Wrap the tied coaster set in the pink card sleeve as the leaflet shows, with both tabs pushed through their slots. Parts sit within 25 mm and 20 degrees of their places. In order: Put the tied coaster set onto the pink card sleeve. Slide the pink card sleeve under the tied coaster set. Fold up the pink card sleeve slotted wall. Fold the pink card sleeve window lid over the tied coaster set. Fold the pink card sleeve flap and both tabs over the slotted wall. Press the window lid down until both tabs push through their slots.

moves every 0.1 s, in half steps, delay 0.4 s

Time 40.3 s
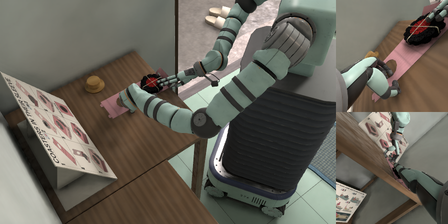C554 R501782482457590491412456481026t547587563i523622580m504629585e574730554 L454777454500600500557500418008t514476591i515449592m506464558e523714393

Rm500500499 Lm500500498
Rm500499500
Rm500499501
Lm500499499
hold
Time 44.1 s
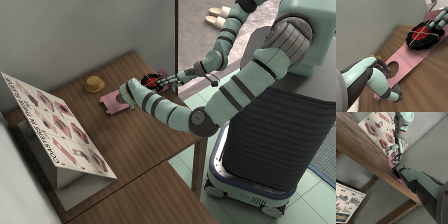C554 R500782482456590491413455481025t547587563i523621581m504629586e574730554 L454774456500600500553500415023t514485591i513436591m506464562e521712393

Rm500502499
Rm500500502 Lt500499500i500501501
Rm500498503 Lt500495500i500505501
hold
Rm500499502 Li501505500
Ri500499501 Lt501497500i501506500
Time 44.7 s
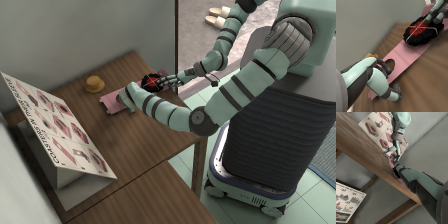C554 R501782482457590491412456481026t547587563i523621581m504629584e574730554 L454776456500600499553500415023t514485591i513436591m506464562e521713394

Li501506500
Lt501498500i501506500
Ri499499501 Lt500497500i500506500
Lt500497500i500506500
Rm499499501 Lt500499499i500501499
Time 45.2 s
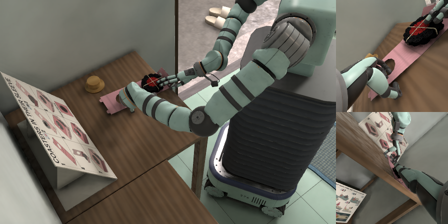C554 R500782482457590491412456481026t547587563i523621581m504629585e574730554 L454776456500600499553500415013t514480591i514444592m506464562e521713394

Lt500499499i501503498
Ri500499502 Lt500496498i501505497m500500498
Rm500499502 Lt500494498i501506497m500500497
hold
Ri500499501 Lt500494498i501508497m500500497
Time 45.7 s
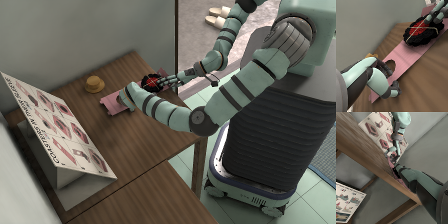C554 R501782482457590491412456481025t547587563i522620581m504629585e574730554 L454776456500600499553500415009t514478591i515449592m506464562e521713394

Rm499500500
Rm500500501 Lm500500497
Ri501500500
L504492500498498504500
L507482500493498508500t500494497m500500498
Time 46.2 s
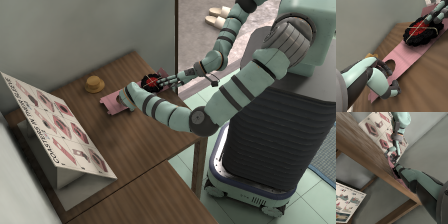C554 R501782482457590491412456481026t547587563i522621582m504629586e574730554 L454776456500600499553500415007t515476591i515449592m506463558e521713394

Ri500500499m500499502 L510472501490498515500
Rm500499500 L515466503487496521500
Ri500499500m500499501 L519462505483496526500m500499498
Ri500499501m500500499 L521458509482498529500
Ri500500501m500499501 L524458514480500530500
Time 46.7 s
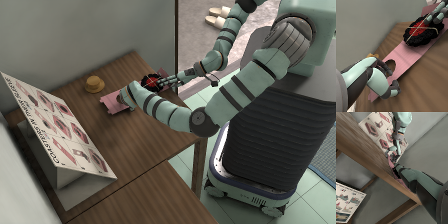C554 R500782482457590491412456481026t547587563i523621581m504629586e574730554 L454774456495600496554499416007t515476591i515449592m506463555e522711391

Ri500501500 L527460519477500532500
Ri500499501 L530466520477500532500
Rm500498502 L531470521480500530500
L531476521483500526500i502509496
Ri499499502 L527482519485500522500
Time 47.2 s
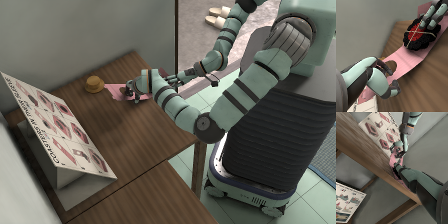C554 R501782482457590491412456481026t547587563i523621580m504630585e574730554 L459764457470593479556500417007t515476591i515449593m506462553e526713387

Rm500497503 L519490512490500515500
L510496506
Ri500499501m500498502
Ri500499501
Rm501499502 Li501508496
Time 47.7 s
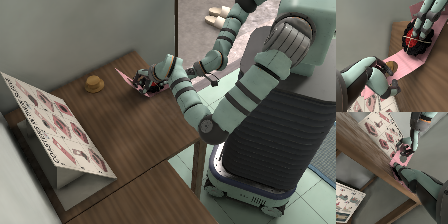C554 R501782482457590491412456481026t547587563i522621581m503629585e574730554 L465757462449579465557500418007t515476591i515450593m506462553e529719391

Ri500499501 Lt500498499i500504498
Ri501500500m501498503 Lt500501500i500499500
L503494501
Ri500500499 Lt500502500i500498500
Ri500500499 Lt500503500i500497500
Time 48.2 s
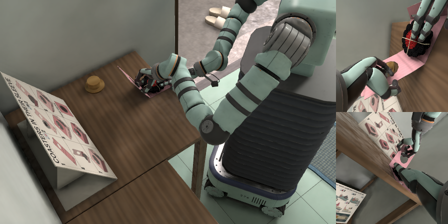C554 R500782482456590491413455481025t547587563i522620582m503629586e574730554 L465757462448578464557500418007t515476591i515450593m506462553e529719391

Ri500500499 Lt500505500i500496499
Ri500500498m500499501 Lt499509500i499489499m500501504
Ri500500498 Lt498512501i498485498m500502506
Ri500500498 Lt498508500i498488499m500501507
Ri500501497 Lt498503499i499494499m500500505
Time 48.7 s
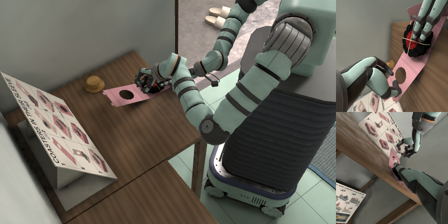C554 R501782482456590491413455481025t547587563i522620582m504628586e574730554 L465757462448578464557500418012t515479591i515447593m506462553e529719391

Ri501501496 Lt499500499m500499504
Ri501502495
Ri501502494
Ri500500501
Ri500501501
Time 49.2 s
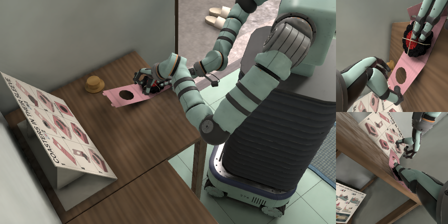C554 R501782482457590491412456481026t547587563i522621581m504629586e574730554 L465757462448578464557500418028t513489591i513433591m506464561e529719391

L503494501
Ri499498503 L508490474504500495500
L516484435512500489500
L513490414520498482500
L501502409523498475500
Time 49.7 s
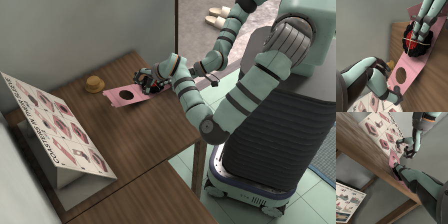C554 R501782482457590491412456481027t547587563i523623579m504629585e574730554 L465757462448578464557500418029t513489590i513433591m506463562e529719391

L483512410523498475500
Ri501500500 L469520410522498478500
L459526413517500481500
L452528417514500485500
Ri500499500 L463518440509498492500
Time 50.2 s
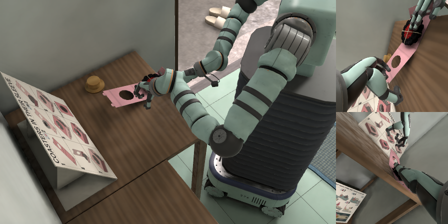C554 R501782482457590491412456481026t547587563i522621581m504629586e574730554 L466758441463590478558504419029t512489590i513432591m506463562e536704371

Rm500498502 L485502474503498498500
L500496496
Ri500499501
Ri500500501
Ri500499501 Lt506496502i499496502m499500502
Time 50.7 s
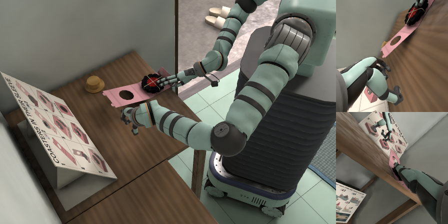C554 R500782482457590491412456481025t547587563i523621581m504629586e574730554 L457764423474596489559507420029t512489590i513432591m506463562e534693367

Lt527484503i500481505m499498518
Ri500500501 Lt542466496i504462500m498468541
Ri500501500 Lt540451483i506459493m498423531
Ri500499501 Lt517444472i507468486m499416506
Ri500499500 Lt493453473i506485490
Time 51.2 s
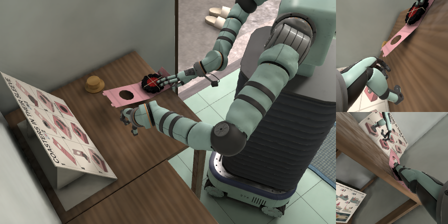C554 R500782482457590491412456481025t547587563i523620581m504629586e574730554 L457764423474596488559506420027t521485593i513426594m505464567e534693367

Ri499497503 Lt486472483i504493493m501477486
Ri500500499 Lm501492493
Lt494495497i501498498m500495496
Ri500501498 Lt496497499m500496496
Ri500501498m500499501 L502502503
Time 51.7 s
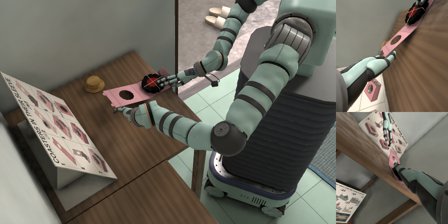C554 R500782482457590491412456481025t547587563i522620582m504629586e574730554 L457764423474596488559506420026t553418564i521382583m503377591e534693367

Ri500501498 L499526510500498500500t499500501
Ri500501497 L493550520500496500500
Ri500501497 L485556530501496502500
Ri500501497 L476546539501496502500
Ri500500497 L468526548
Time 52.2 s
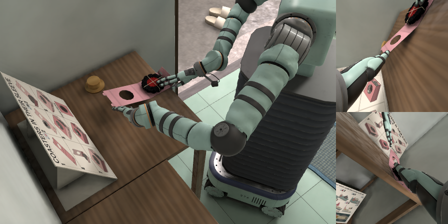C554 R501782482456590491413456481025t547587563i522620582m504628586e574730554 L457767424474596488560506420024t547412562i522379581m504371586e533696368

L466504554
Ri500499498 L482474538500500500500
Ri500499499 L506446522501500497500
Ri500500501 L528428521505502488500
Ri500500502 L544426528506502478500
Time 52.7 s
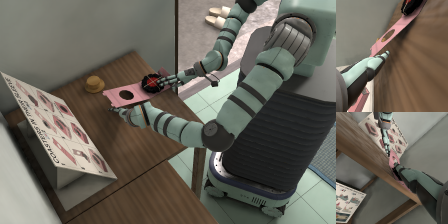C554 R500782482457590491412456481025t547587563i522620580m504629585e574730554 L449777435474596488562507422025t547413563i522379581m504371586e528707381

L553436536505502476500
Ri500499503 L559446542505502476500
Ri500499502 L564458546505502476500
Rm500498503 L567468549505502476500
Ri500500501 L570482550505500476500
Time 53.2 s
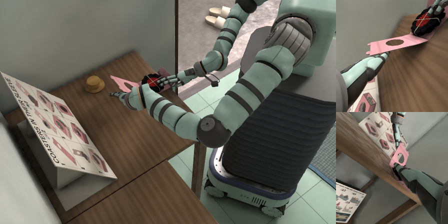C554 R501782482457590491412456481025t547587563i522620580m504629585e574730554 L457761442486599492561502421025t547413563i522379581m504371586e525698377

L572494549505500476500
Rm500499501 L572508549506500474500
L565520545506500474500t500500499
Ri500499501 L554528538505500476500
L545530530504500479500t501500499
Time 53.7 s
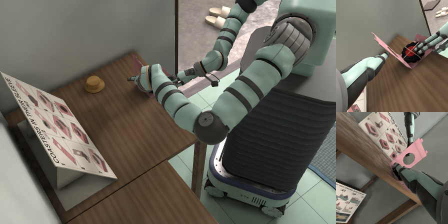C554 R501782482457590491412456481026t547587563i522621581m504629586e574730554 L475755456508600496560493421025t546413563i522379581m504371586e523696377

L535530524504498484500t500499500
Ri500499500 L524528518503498489500t502500500
Ri500500499 L511522515501502495500t500500501
L500518512501504497500t502501500
Ri500499501 L497518506501504502500t502501500
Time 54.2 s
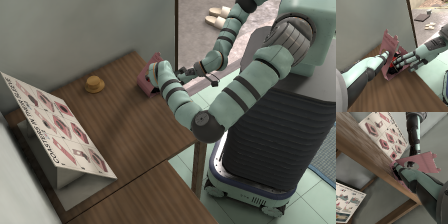C554 R501782482457590491412456481025t547587563i522621582m503629586e574730554 L489763465528596501559484421024t545412562i522379581m504371586e523702382

Ri500500501 L501520502503504505500t502501500
Ri500499501 L502512499t500501501
hold
Ri500500501 Lt500500501
Rm501499502 Lm499502502
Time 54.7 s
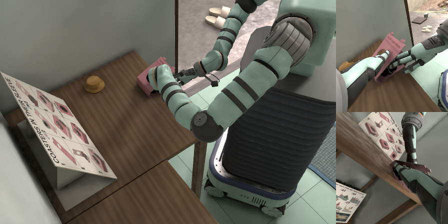C554 R500782482457590491412456481026t547587563i522621581m503629586e574730554 L490769468530595503556485419025t548413562i522379581m504370585e523706385

R504496502 L501500502499502498500m499502503
R511488507500502496500i500501499m501499501 L503500501497502499500t499500501m499503503
R523480517502502492500i500499500m501497503 L502500499497502502500
R541482539501502495500m500499500 L500502500494504506500t498500500m499502502
R556488558m500501498e539500568 L500504500493506508500t499500500m499503504
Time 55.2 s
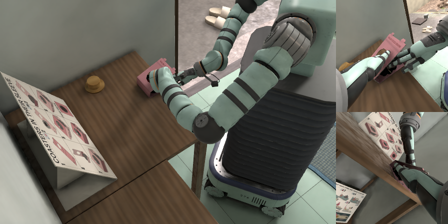C554 R501782482457590491412456481026t547587563i522621581m504629586e574730554 L490770468529596504556486418026t548413562i522379581m504370584e524707384

R559498570499496503500e544494576 L502506499491506512500t499499500m498503504
R551512572499492505500i500501500e546490573 L501508497491506512500t499499500m498504505
R531528554498492508500e536494546 L499508498492506509500
R510536529498492508500e519500517 L499508498492506507500t501500500
R489530504498494508500i500499500e502508492 Lt499500500
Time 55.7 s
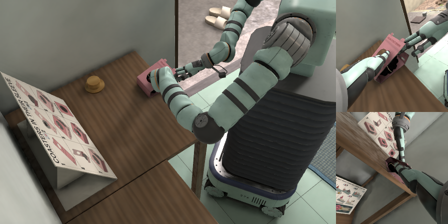C554 R512779494459591491411458481025t547587563i522620581m504628586e582730568 L489770467521598499554488417026t547413563i522379581m504369584e524707384

R473518485498498508500e490510474
R467508479498500508500 Lt497499501m498506507
R467500479498500508500 Lt498499501m498507507
R474496483499500505500
R479494484499500503500m500499501 Lt500500501m498507507
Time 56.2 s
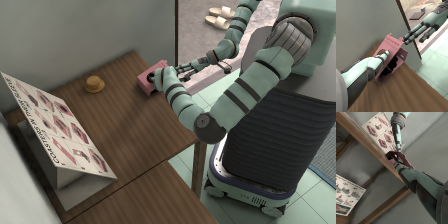C554 R512787500453587487416451477025t547587563i522620582m504628586e585731571 L489771467515599497552490415026t547413562i522379581m504369583e524708384

R485494490 Lt501500500
R490496494 L502506499495500499500
L502514499499500510500t503501500m499507508
Rm500500501 L502520499502500520500t502501500
L503524498504500523500
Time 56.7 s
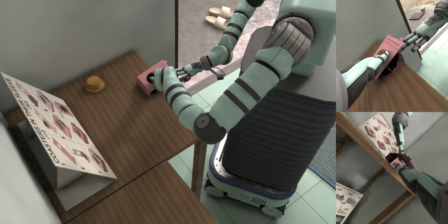C554 R505787495449585486418447478025t547587563i522620581m503628586e582732565 L489771467514599497551490415025t545412563i522379581m503370583e524708384

Rm500501500 L503526498505498525500m499508509
Rm501502498 L502526499505498525500
L502526499504500523500t500500501m500509510
L502520499499500514500m500509510
R502496499 Lt500501502i501501501
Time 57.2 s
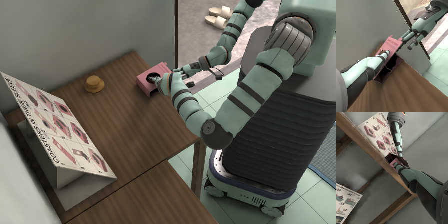C554 R505787495449585486418447478025t547587563i522620581m503628587e582732564 L488775467495600503552505415026t547413562i522379581m503369583e532714382

R511496507m501502497 L501512497493500500500t501502502m501508508
R523496517501500495500i500501500 Lt501502503m501507508
R540494525502500492500i500500501e515490538
R552490530505498488500i500500501m500501498
R544482532520496486500 L502508496t500503504i501502502m501509509
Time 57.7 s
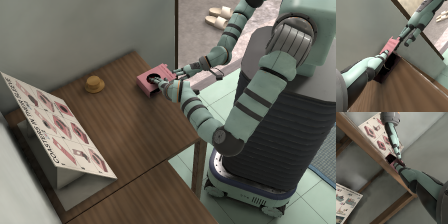C554 R506786495449585486418447478025t547587563i522620581m504628587e582732565 L487777468483598509551517416024t546411559i522379581m503371585e538718381

R534472531534494483500 Lt501503505
R522456522536494475500i500501499e460456527 L500508496491500496500t501503505m502509508
R514442508532494468500e443452514 L499510494t500503505m502507507
R505436497532496463500e437456495 L498510492491500496500t500503505m502508507
R496436489529498462500e432460474
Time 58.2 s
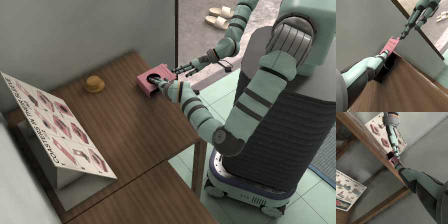C554 R517783504459591498413461469024t547587563i522621581m504627589e584727576 L487777468483598509551516416024t547411560i522380581m503371586e538718381

R481444479528500461500 L499510494t499503506i500501502
R473454469526500462500 Lt499503506i499501502m501509508
R482472476517500477500 Lt498503506i499501501m501508507
Lt499503506i499502502
R500494500 Lm500507507
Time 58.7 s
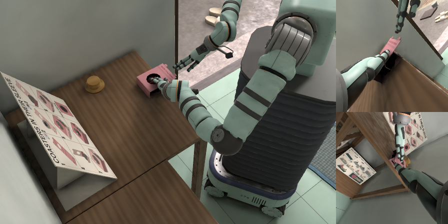C554 R518768504490597524408500461025t547587563i523622580m504627589e567715573 L487777468484598508551515415024t548412561i523380582m504372586e537717381

R501496502500500500500 Lt498503506i499500500m500506507
Lt499503505
R499500498501500497500 Lm500507507
R494510497503500494500 Lt499504506
R489520493507500489500 Lt498504507
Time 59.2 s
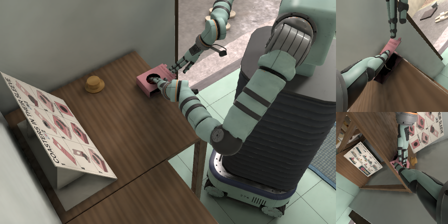C554 R516765501500595531409513461025t547587563i523622580m504627589e562713567 L487776468485598508551515415024t547412561i523380582m504372586e536717381

R488518491508500486500m500502497 Lt498504507m500508508
R486512492508500486500 Li499500500
R485508490507500489500m501502497 Lt499504507i500500499
R484506488507500492500m501502497 L501512495490500499500
R486500492505500493500m502503496 Lt499504506m502506507
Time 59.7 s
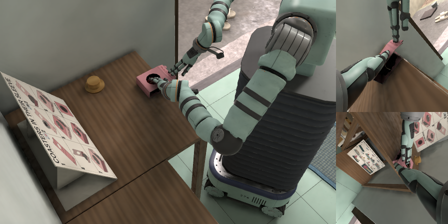C554 R514768500507593535410521462025t547587563i523622580m503627588e559712562 L487776467484598508551515415024t546413562i522380582m503372586e536717381

R495490496506500490500i500499501 Lt500504506
R513474499511500482500m501504494 Li500500501m502506506
R530460499515500478500i500500499m501504494 Lt499504506
R537460492517500477500i500499500m501504493 Lt500504506i500500501m502506506
R535470489515500478500i500499500m500503495 Lm503506505
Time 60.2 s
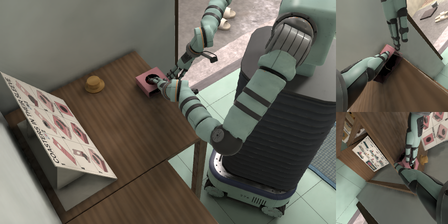C554 R511769498515590541412531464024t547587563i522621581m503626589e556711555 L487776467485599508551515415024t545412563i522380581m503372587e536717381

R521484493510500485500i500500501m500502497 Lm503505505
Rm499501498
R503496501 Lt500504506i500500499m502505505
Ri500500499 Lt501504506m502505505
R501500502i500501498m500502497 Li500500499
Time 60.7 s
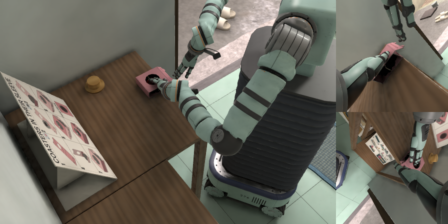C554 R519761497531580551420551469025t547587563i522620581m504628587e552706550 L487776467485599508551515415024t545413563i522380582m503372587e536717381

R494514497503500498500 Lt502504505m502504504
R488526491504498495500i500501499 Lt501505506
R485528490502498496500i500502498 Lt502505506
R488526491498500501500i500501498
R496526498488500519500i500502498m500502497 Lm502504504
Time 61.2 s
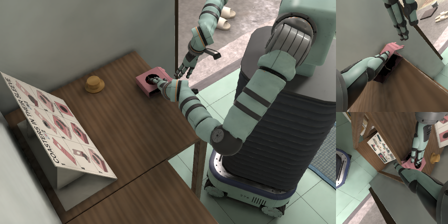C554 R519762496532579553420552470024t547587563i522620583m503627588e551706549 L487776467485599508551515416024t545412563i522380581m504372587e536717381

R505526504477500536500m500503496
R509526508470500545500i500501498 Lt502505506
R509526508467500547500i500501498m500504494
R505528504466500549500m500505493e548532560 Lt502505506
R499532498466500549500i500501499m499506491e550532547
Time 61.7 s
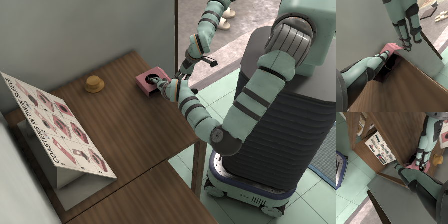C554 R517771495522586547415540466024t547587563i522621582m504625590e555711550 L487776467485599508552514416024t546412562i522380581m504372586e536717381

R492534493466500549500i501502498m499507490e551536533 Lt503505506
R486534492466500549500m499508488e552540518
R482530489466498549500i500502498m500509487e551542505
R481526488469498550500m500510485e548542491
R479514484471500546500i500501499m500510487e541538479 Lt505506505
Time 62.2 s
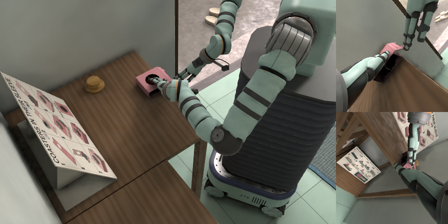C554 R516780494481597516408488462022t547587563i522620582m504622593e568721564 L487776467485599508552514416024t545412562i522380581m504372586e536717381

R480506486475500540500m500507490 Lt503505505
R487498489482498529500
R495490496490498515500 Lt503505506
R501486502
R505488504m501504497
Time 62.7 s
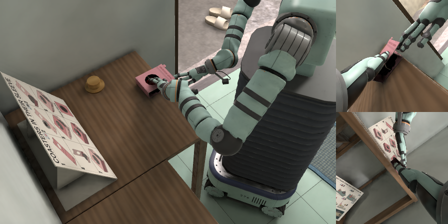C554 R509786490443582490423443472026t547587563i522622580m503629582e580732562 L487776467485599508552514416024t545413562i522380581m504372586e536717381

R507502505503500498500 Lm501503504
R511516507507500492500m500504496 Lt501504506
R522510515513500483500m500503497 Lt500504506
R534494527520500475500 Lt499504506
R532474539521500469500m500501500e486468552 Lm501502503
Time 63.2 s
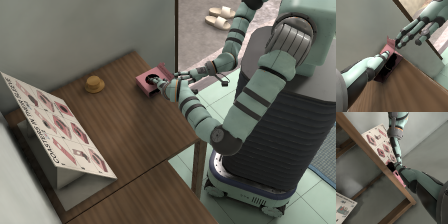C554 R509786489439579487426438474027t547587563i523622580m504631582e581732562 L487776467485599508552514416025t546413562i522380581m504372586e536717381

R524456546522500466500m500500501e473454553
R511442542526500464500m500498504e462446543 Lt499504506
R496434533525500463500m500496506e449444524 Lt498503506
R487434521525500463500e441444506
R480438514526500464500e437444490 Lt497502506
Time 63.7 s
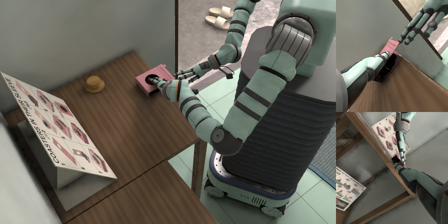C554 R517783498460591502414463465028t547587563i523622580m504633579e579726572 L487776467485599508552514416024t544412562i522380581m503371586e536717381

R471450505526500464500m500499501
R468466497524500465500m500499501 Lt496502505
R478490494518500471500 Lt497503505
R487512494513500479500 Lt498503505m502502502
R490516494510500485500 Lt499504505
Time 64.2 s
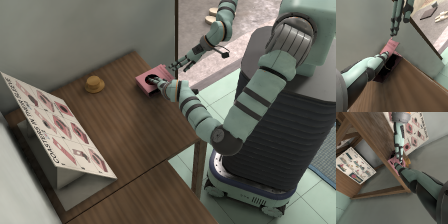C554 R514768504491597524408501461026t547587563i523622580m504629585e564711572 L487776467485599508551515415024t543412563i522380581m503371586e536717380

R490510494507500489500 Lm502502501
R487506494507500492500 L499512498t498503505
R485504490507500492500 Lt500503506m503503502
R489500493507500492500 Lt501504505m503504503
R492494498506500490500i500499501 Lt499503505
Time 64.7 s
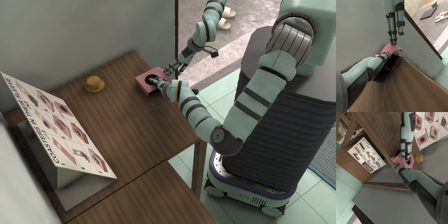C554 R510769503509593536411524462026t547587563i523622580m503629585e556708563 L487776467485599508551514415024t542412562i522380581m503371585e536717381

R498480513511500482500m503503497 Lt499503505
R504464528516500475500m503503496 Lt500503505
R505458536517500474500m502503497 Lt500504505
R506462538517500477500m501502497 Lt499503505
R505474525511500487500m500501499 Lm500502504
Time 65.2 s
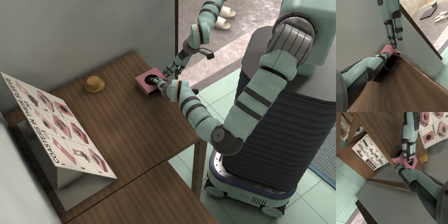C554 R509767503517589543413534464024t547587563i522621581m503627588e553705558 L487776467485599508551514415023t542412562i522380581m504372585e536717381

Rm499500499 Lt498503505
Rm499501498 Lt500503506m500504505
Rm499501498 Lm500503504
Lt500504505m500503503
Lt498503505
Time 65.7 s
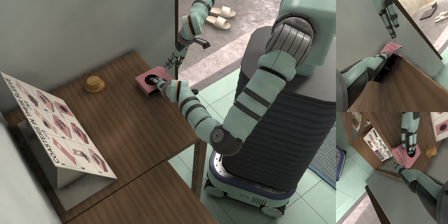C554 R510760509530580552420551469025t547587563i522621581m505628587e550699558 L487776467485599508551515415024t542412562i522380581m504371586e536717380

R499500503 Lm500502503
Rm500502497 Lt499503505
R499498503
Lm500503503
hold
